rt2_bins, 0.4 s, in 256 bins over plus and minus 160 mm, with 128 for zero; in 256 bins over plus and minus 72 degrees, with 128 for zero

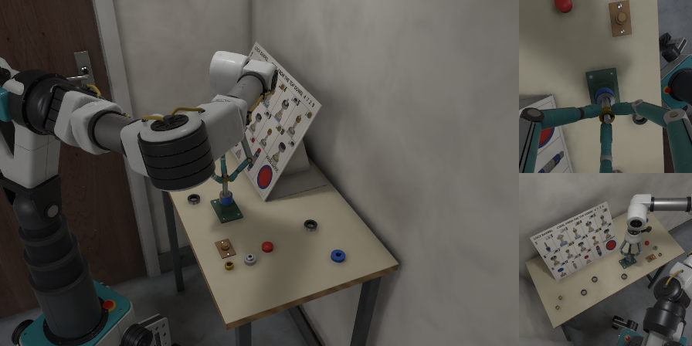R 267 -417 112, -1 7 -100, -26 96 7, 15, tips 0 -12 198, 12 7 199, -13 8 199. Base. Camera -523 -985 875, 68 40 -61, 51 -86 0

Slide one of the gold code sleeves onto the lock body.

0 128 128 126 128 128 128 254 128 128 128 128 128 128 128 128 128 128 128 128
